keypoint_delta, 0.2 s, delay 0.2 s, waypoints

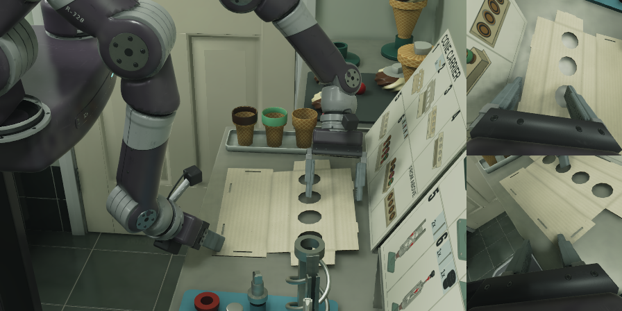R -74 758 995, 43 71 57, 81 -2 -59, 53. L 175 754 1120, -9 82 -57, -99 -4 10, 86. Base. Camera 777, -1 51 86, 100 3 0

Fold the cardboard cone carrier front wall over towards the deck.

R502505500490499504498503500 L487482501503502500503499501 B500500500
